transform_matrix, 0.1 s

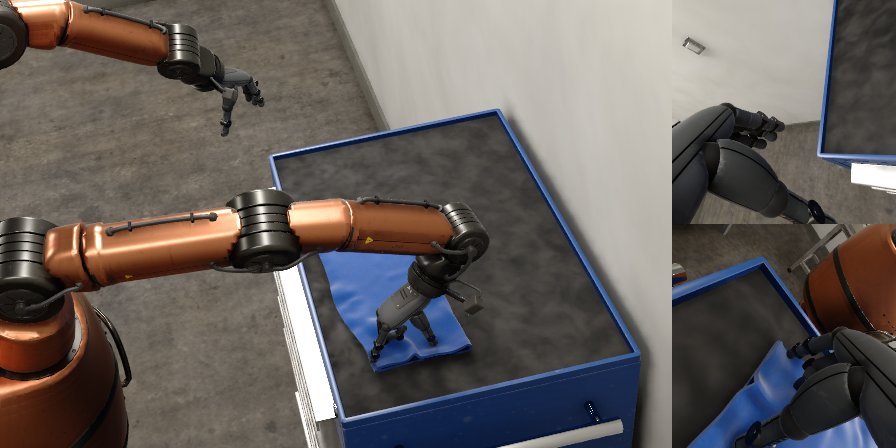R 365 -549 976, 1 -3 -100, -74 67 -3, 57, tips 12 -6 104, 13 89 104, 6 37 63, -8 34 55. L 585 -101 1135, 0 0 -100, -100 0 0, 81, tips 13 10 103, 18 -89 104, 3 -89 105, -11 -90 102. Camera -613 -1213 2238, 60 47 -65, 55 -83 -10
right matrix: -0.667 -0.745 0.013 0.365 -0.745 0.667 -0.031 -0.549 0.014 -0.030 -0.999 0.976; gripper: 0.057; thumb: 0.012 -0.006 0.104; index: 0.013 0.089 0.104; middle: 0.006 0.037 0.063; ring: -0.008 0.034 0.055
left matrix: 0.000 -1.000 0.000 0.585 -1.000 0.000 0.000 -0.101 0.000 0.000 -1.000 1.135; gripper: 0.081; thumb: 0.013 0.010 0.103; index: 0.018 -0.089 0.104; middle: 0.003 -0.089 0.105; ring: -0.011 -0.090 0.102

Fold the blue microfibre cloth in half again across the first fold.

right matrix: -0.668 -0.744 0.015 0.367 -0.744 0.667 -0.033 -0.551 0.015 -0.033 -0.999 0.974; gripper: 0.063; thumb: 0.013 -0.013 0.101; index: 0.014 0.091 0.103; middle: 0.005 0.036 0.062; ring: -0.009 0.034 0.055
left matrix: -0.001 -1.000 0.000 0.585 -1.000 0.001 0.000 -0.101 0.000 0.000 -1.000 1.135
